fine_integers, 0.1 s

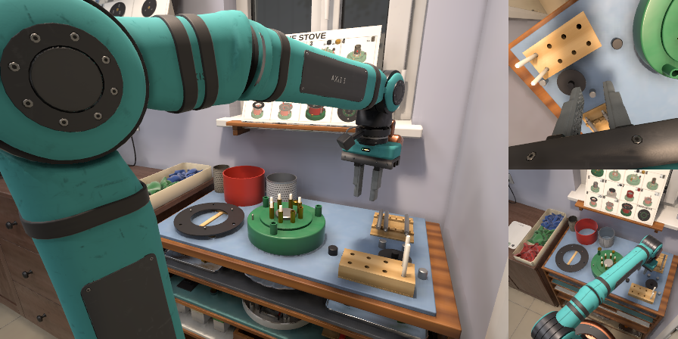R 542 -78 190, 1 2 -100, 9 100 2, 26. Camera -87 -268 449, 73 61 -31, 63 -78 -3
54151,-7778,19049,1384,31337,239,2588

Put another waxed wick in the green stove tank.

53364,-13971,18377,2334,31293,-44,2588
